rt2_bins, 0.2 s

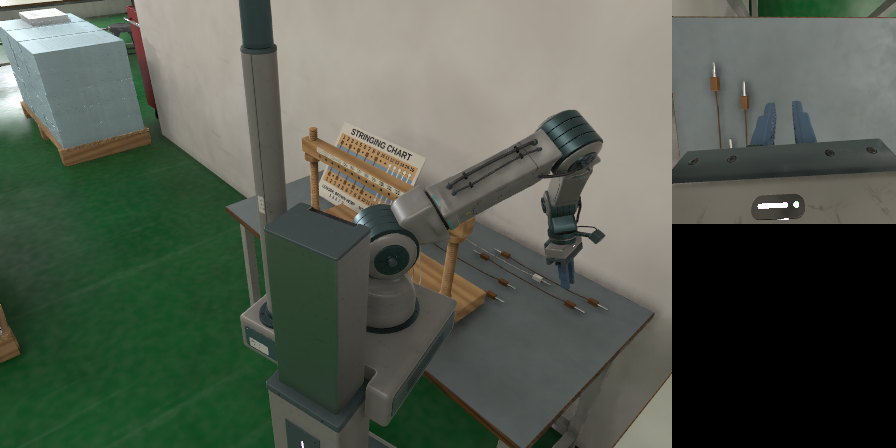R 550 -293 142, -6 -33 -94, -98 17 0, 19. Base. Camera -610 -356 977, 69 48 -55, 57 -82 0

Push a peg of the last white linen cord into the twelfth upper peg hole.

0 128 128 128 128 128 128 211 163 128 129
